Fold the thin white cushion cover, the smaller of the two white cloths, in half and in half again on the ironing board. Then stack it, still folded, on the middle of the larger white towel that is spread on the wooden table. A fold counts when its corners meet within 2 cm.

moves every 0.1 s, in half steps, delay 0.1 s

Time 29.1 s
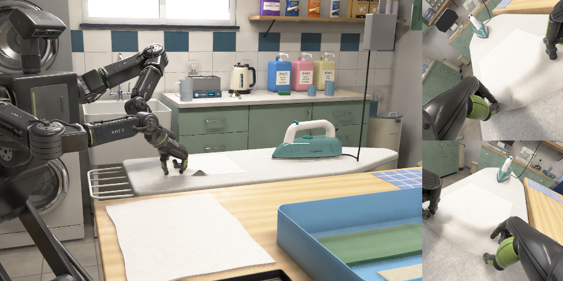C514 R470615595492596525596501529023t515520624i515571625m507544574r491540566l478539559e389572530 L459614637500600503405501469000t515463625i517450625m506455563r490457556l478458551e443524691

Rt500501500
Rt500502500
hold
Ri499501501
R498500500t500501500
R496502497i499500501
R493502495
R489502494
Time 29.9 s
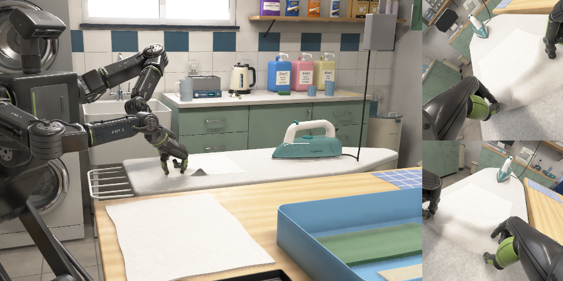C514 R470614596492596525596500529023t515521624i515574626m507544574r491540566l479539559e389572530 L459614637500600503405501469000t515463625i517450625m506455563r490457556l478458551e443524691

R487502491i500499499
R486504489i500497499
R485502491i500496499
R487500491t500493500i500504499
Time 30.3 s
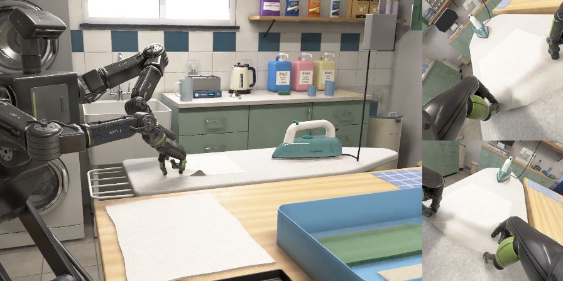C514 R468614594492596525596500529023t515521624i515575626m507544574r491540566l479539559e388573528 L459614637500600503405501469000t515463625i517450625m506455563r490457556l478458551e443524691

R491492494t500481500i500519499
R494484497t500478500i500526499
R500484502i501519499
R504492503i501505500
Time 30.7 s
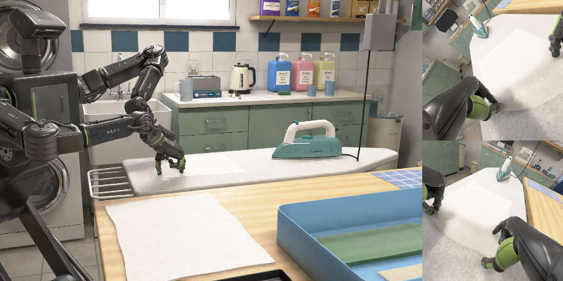C514 R466613593492596525596501529046t515506625i514591625m507544574r491540566l479539559e387572526 L459614637500600503405501469000t515463625i517450625m506455563r490457556l478458551e443524691

R504496503i500497501
R504496503
R504496503i500498500
R504496503
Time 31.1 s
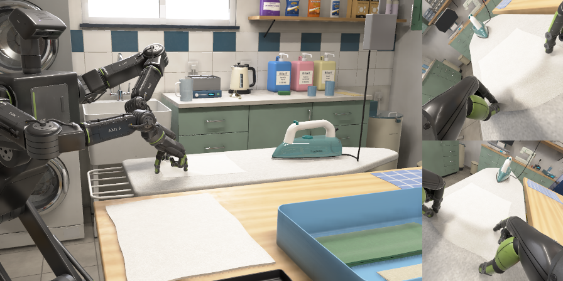C514 R468612594491596525596501529056t515499624i515596626m507544574r491540566l479539559e388572527 L459614637500600503405501469000t515463625i517450625m506455563r490457556l478458551e443524691

R504496503
R502498502
R502498502
R502498502
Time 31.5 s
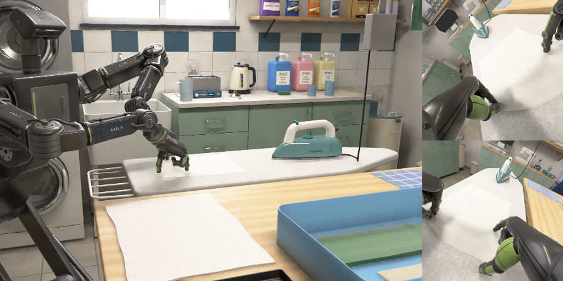C514 R469612595491596525596501529056t515499624i515595625m507544574r491540566l479539559e389571529 L459614637500600503405501469000t515463625i517450625m506455563r490457556l478458551e443524691

hold
hold
R498498500
R500504502 L498498500496500499500
R501510506 L496498499491500496500
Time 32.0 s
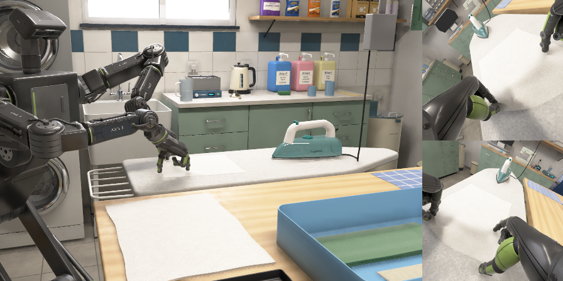C514 R469612595492596525596501529056t515499624i515595625m507544574r491540566l479539559e389571529 L459614637500600503405501469000t515463625i517450625m506455563r490457556l478458551e443524691

R501512504 L496498501489500496500
R498510502 L496498501489500496500
hold
R496500497t500505500i500494500
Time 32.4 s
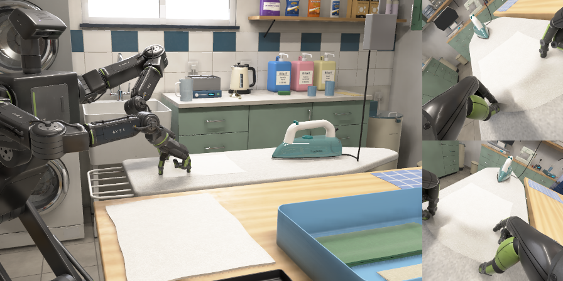C514 R470615596492596525596501529056t515499624i515595625m507544574r491540566l479539559e390573530 L459614637503600495405501469000t515463625i517450625m506455563r490457556l478458551e442525695

R500500498
R502500500t500505500i500493500
R502500500t500505500i500495500
R502500500t500505501i500493501
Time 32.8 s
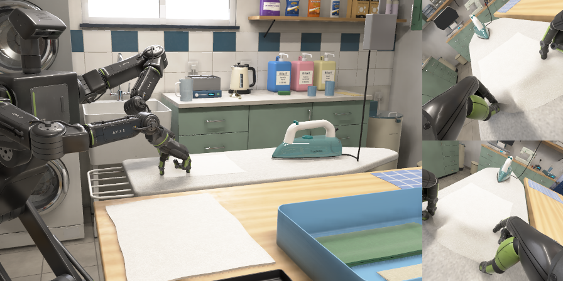C514 R471615596492596525596501529051t515502624i515591625m507544574r491540566l479539559e390573531 L459614637503600495405501469000t515463625i517450625m506455563r490457556l478458551e442525695

R504502501t500513500i500485500m500500498r499500498l500500498
R504502501t500520499i501479499m500500497r500500497l501500497
Rt500517499i501483499m500500497
Rt500513499i501488499m500500497r500500497l501501497
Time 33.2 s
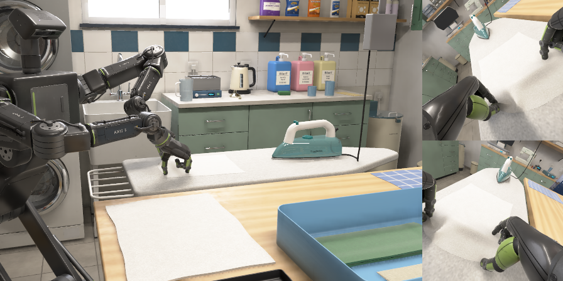C514 R472615596492596525596501529035t516512625i515579625m507544572r490540564l479539558e391573532 L459614637503600495405501469000t515463625i517450625m506455563r490457556l478458551e442525695

Rm500500497r500500497
Ri500497500m500500497l500500498
Rt499502500m500500497r500500497l500500498
Rr500501498l500501498
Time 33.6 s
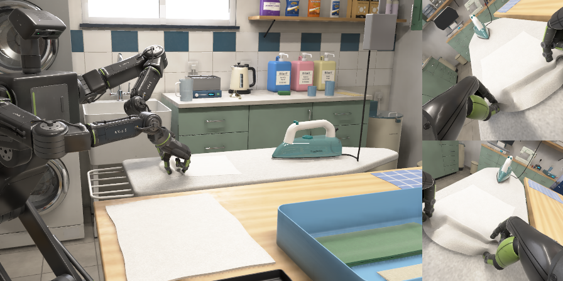C514 R472615596492596525596501529019t516522624i516568624m507544569r490540561l479540555e391573532 L459614637503600495405501469000t515463625i517450625m506455563r490457556l478458551e442525695

Ri499500501r499502500l500501500
Rt499500500m500500502r499501502l500500502
R496502499m500500503r500500503
Rt500501500m500500504l500499502
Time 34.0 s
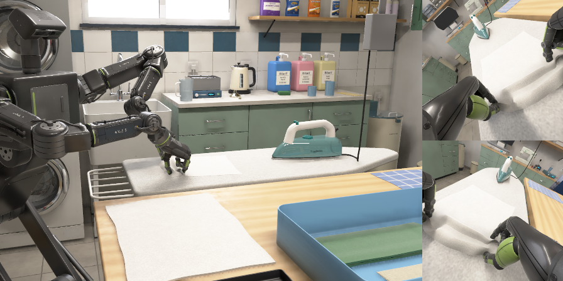C514 R472615597492596525596501529019t516522624i515568625m507544567r490541560l479541554e391573532 L459614637503600495405501469000t515463625i517450625m506455563r490457556l478458551e442525695

Rt500501500r500500502l501499502
Rm500500502r500500502
R496500499
R498494500t499500500i500502500m500500502r500500502l500500502
R498486500t500499500i500503500m500500502r500500502
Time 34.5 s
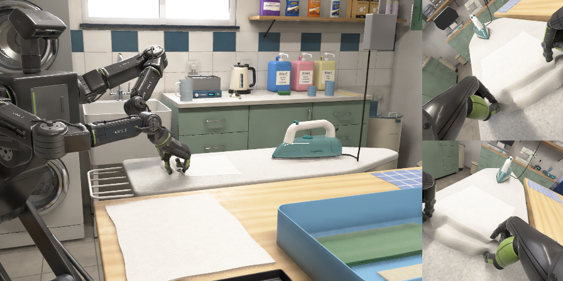C514 R472614597492596525596500529018t516523624i515568625m507543571r490541563l479539557e391573532 L459614637503600495405501469000t515463625i517450625m506455563r490457556l478458551e442525695

R498476500i500503500m500500502l500500502
R496468499t500499500m500500502r500500501 L496496499
R494468497
R489476496t500503500i500497500
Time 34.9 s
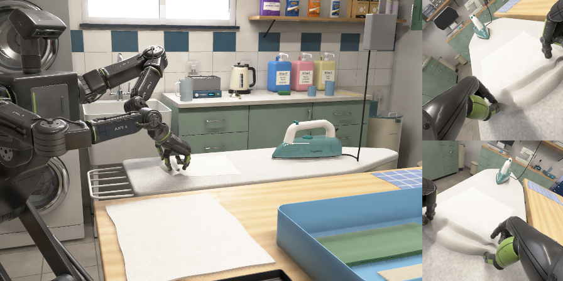C514 R472611597492596525596501529021t515522624i515572625m507543573r490541565l479539559e391571532 L459614637503600495405501469000t515463625i517450625m506455563r490457556l478458551e442525695

R482488497t500509498i501491498m500500498r500500499l500500499
R484494499t500504500i500496500m499500500r500499500l500499500
R490498498t501510498i501490498m500500498r500500498l500500498
Rt500499500i499500500m500500501r500500501l500500501
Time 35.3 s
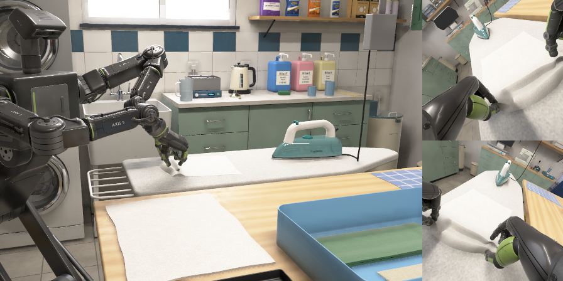C514 R470608596492596525596501529012t515528623i516566624m507543573r490540565l479539559e390570530 L459613637503600495405501469000t515463625i517450625m506455563r490457556l478458551e442525695

Rt499496501i499503501
hold
hold
R485500503t500499500e497494493
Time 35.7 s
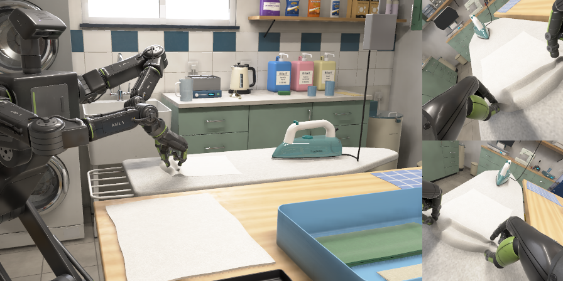C514 R469608596492596525596501529015t515526624i515568625m507543574r490540566l478539560e390570529 L459614637503600495405501469000t515463625i517450625m506455563r490457556l478458551e442525695

R476506508
R481512504
R492518500
R500518498
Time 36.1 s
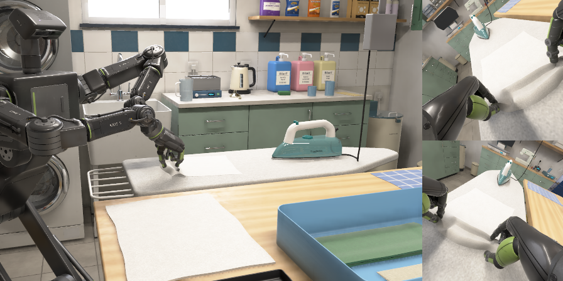C514 R466609597492596525596501529016t515525624i515568626m507543574r490540566l478539560e389570528 L459613637503600495405501469000t515463625i517450625m506455563r490457556l478458551e442525695

R500518500
R500512500
R500508500
hold
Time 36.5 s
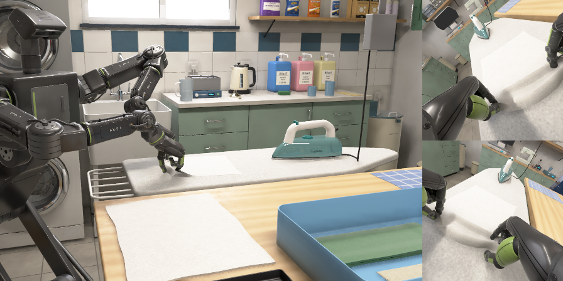C514 R467613597491596525596501529016t515525624i515568626m507543574r490540566l478539560e389572528 L459614637503600495405501469000t515463625i517450625m506455563r490457556l478458551e442525695

Rt500504500i500494499
R498498500i500494500
R500498500t500504500i500494500
R502498500t500504500i501495500
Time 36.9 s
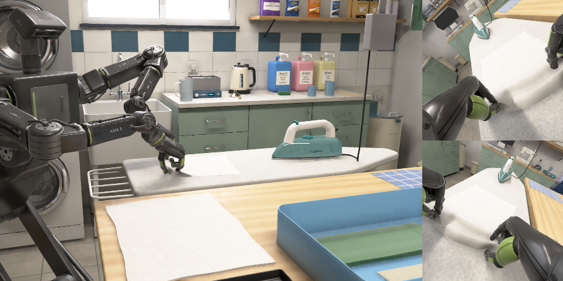C514 R467614597492596525596501529012t515528624i515565625m507543574r490540566l478539560e389572529 L459613637503600495405501469000t515463625i517450625m506455563r490457556l478458551e442525695

R502498500i501494500
R502498502t500503500i501494500
R502496502t500503500i500494500
R502496500t500504500i501494499
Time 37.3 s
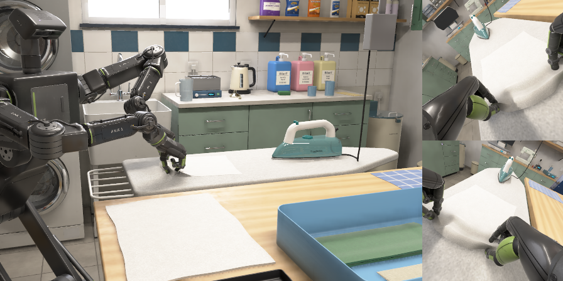C514 R468614597492596525596501529005t515531624i516559626m507543574r490540566l478539560e389572530 L459614637503600495405501469000t515463625i517450625m506455563r490457556l478458551e442525695

R502498500t500504500i501494499
R502498500t500504500i501495499
Rt500504500
Rt500504500i500497500
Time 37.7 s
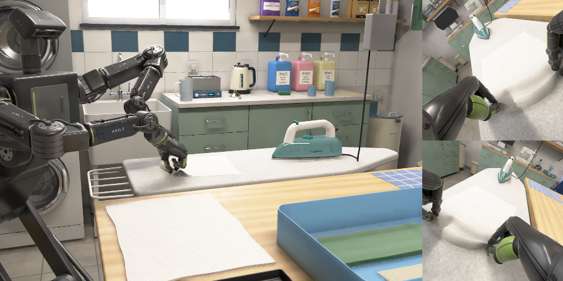C514 R469614598491596525596501529000t515535624i517552625m507543574r490540566l478539560e390572531 L459614637503600495405501469000t515463625i517450625m506455563r490457556l478458551e442525695

Rt500505500
Rt500506500i501496499
Rt500507500i501495499
Rt500506499i500498499
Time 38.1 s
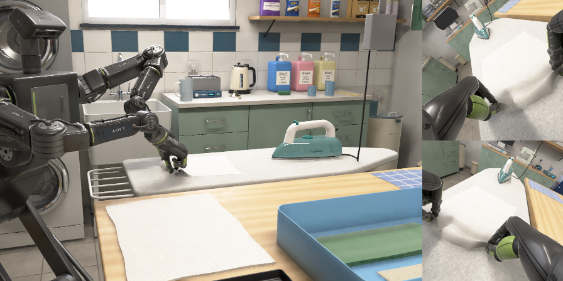C514 R469614598492596525596501529000t515537625i517552626m507543574r490540566l478539560e390572531 L459613637503600495405501469000t515463625i517450625m506455563r490457556l478458551e442525695

Rt501511496i502489496m500500499r500500499l501500499
Rt502520492i503482492m500500497r500500497l501500497
Rt502527489i504477489
Rt502527490m500500497r500500497
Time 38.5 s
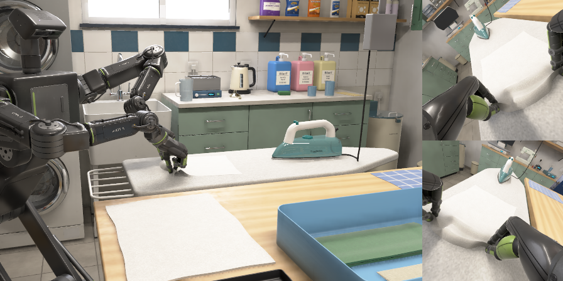C514 R469614598492596525596501529000t515537626i518550625m507543573r490540565l479539559e390572531 L459613637503600495405501469000t515463625i517450625m506455563r490457556l478458551e442525695

R498498500m500500497r500500497l501500497
Rm500500497
Rm500500497r500500497
R498490500m500500497r500500497l500500498 L496490499
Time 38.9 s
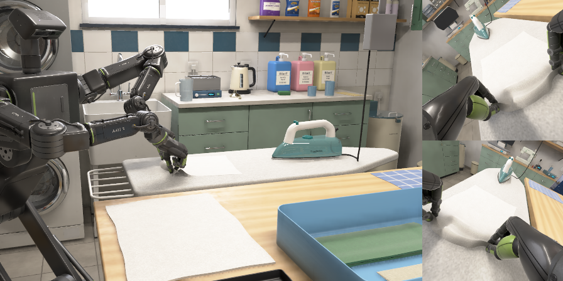C514 R469614598491596525596501529000t515538625i517552626m507543569r490540561l479539555e390572531 L459613637503600495405501469000t515463625i517450625m506455563r490457556l478458551e442525695

R496478497502500500500m500500497l500500498 L494478497
R493464493502498500500m500500497r499501497l500500498 L491466496502500502500
R493458484502498498500m500500497l500501498 L485456493504500503500
R490458480504498499500m500501498 L479456492
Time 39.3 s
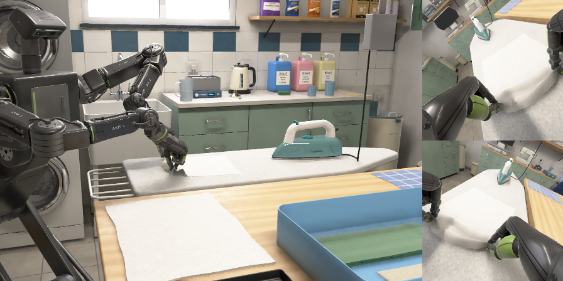C514 R469610597491596526596501530000t515539625i517552626m507544565r490540558l479539553e390570530 L458610637502600495405501469000t515463625i517450625m506455563r490457556l478458551e441523696

R488460477r500501499l500501499 L478460490504500501500
R490468480502498500500m500501499r500502499l500501499 L479468492
R493476484 L483476493
R494488489l500501499 L488488498502500502500
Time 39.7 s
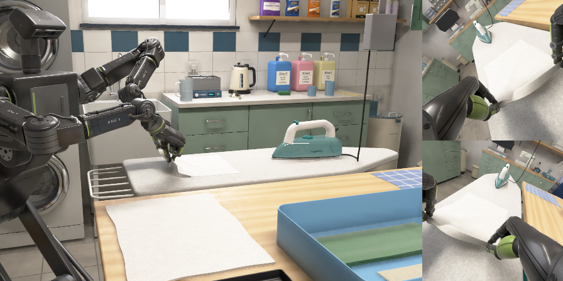C514 R467602593491596528595500531000t515539625i517552626m507544563r490542557l478541551e388568526 L454601635502600497405501469000t515463625i517450625m506455563r490457556l478458551e438517695

Rl500501500
hold
hold
hold
hold
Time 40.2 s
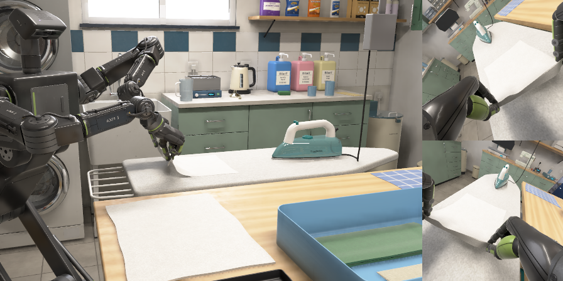C514 R467601592491596528595500531000t514539625i517552626m507545563r490543556l478542551e387567525 L453600635501600497405500469000t515463625i517450625m506455563r490457556l478458551e438516695

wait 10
R496496499 L496496497
R489488494 L489488494502500498500
R478478488 L480478488
R467470479 L467470481502500500500
R462464476e478482467 L459464478504500503500e495478475
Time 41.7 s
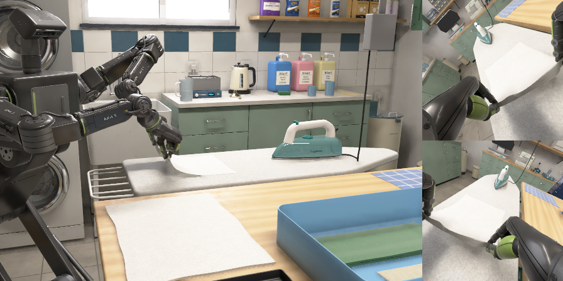C514 R464598590491596528595500531000t514539625i517552626m507545563r490543556l478542551e386567523 L450597633501600498405501469000t515463625i517450625m506455563r490457556l478458551e437514693

R458462476e476478467 L457462478e502492478
R458464476 L459464478504500501500e503494476
R460464476 L459466480e496482469
R462468476 L461468480504500501500e492476468
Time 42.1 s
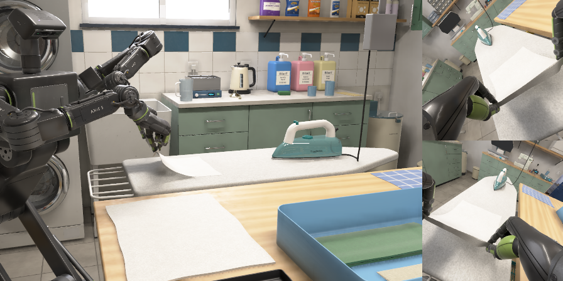C514 R456591585491596528595500531000t514539625i517552626m507545563r490543556l478542551e381563516 L441590628500600501405501469000t515463625i517450625m506455563r490457556l478458551e437511687

R467472479 L467474483e497488475
R476480485 L476482487e505502485
R489488494 L487490493502500502500e505504493
hold
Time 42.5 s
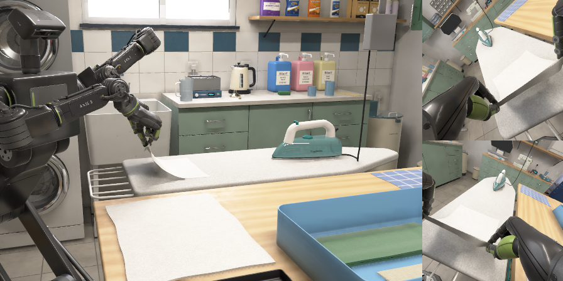C514 R450586581491596528595500531000t514539625i517552626m507545563r490543556l478542551e376560511 L435585625500600502405501469000t515463625i517450625m506455563r490457556l478458551e436508682

R498500500
hold
L498498502
hold
hold
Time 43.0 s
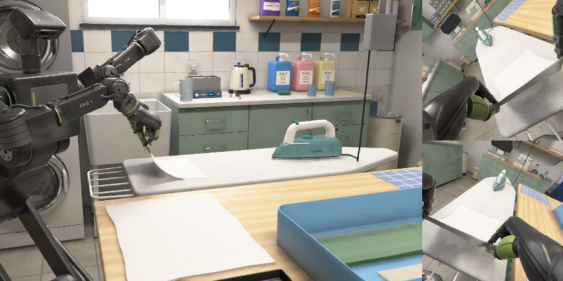C514 R450586581491596528595500531000t514539625i517552626m507545563r490543556l478542551e376560511 L435585625499600503405500469000t515463625i517450625m506455563r490457556l478458551e436508681

hold
hold
hold
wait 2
R515500505500498500500 L513502505
